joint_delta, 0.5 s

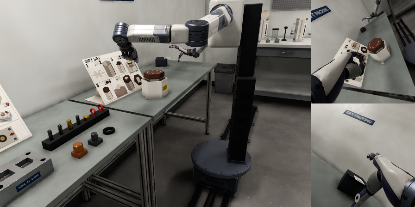R joints -7 68 -30 51 41 64 38, 468 -636 926, 84 17 -51, 51 9 86, 96, tips 15 -35 108, 21 128 109, 4 129 109, -13 129 106, -30 124 85. L joints 59 73 -55 74 -53 86 97, 503 441 1072, 3 -17 -99, -17 97 -17, 0, tips 33 -78 94, 29 -109 121, 5 -40 64, -10 -38 59, -22 -37 55. Torso joints 786. Base. Camera 114 1513 1327, 23 -89 -39, -97 -23 -5

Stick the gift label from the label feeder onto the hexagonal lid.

R504482515477516488481500t499500500i499499501m500499501l500500499 Lt500500500i501500500m500500500r500500500l500500500 B500500500
